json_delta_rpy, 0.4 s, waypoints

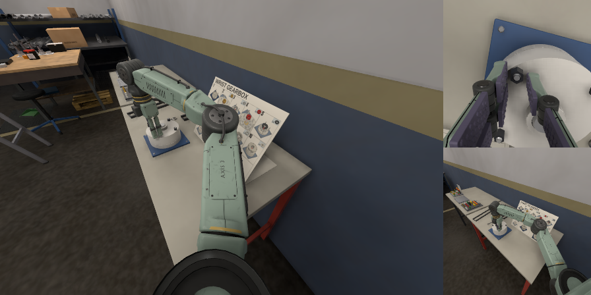R 812 204 97, 0 0 -100, 77 64 0, 21. Base. Head -8 42. Camera 239 -12 490, 73 -10 -67, -14 -99 0

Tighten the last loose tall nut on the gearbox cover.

{"arm": {"position": {"x": 1.6, "y": 4.8, "z": 1.0}, "rotation": {"roll": 0.2, "pitch": 0.1, "yaw": 56.9}}}
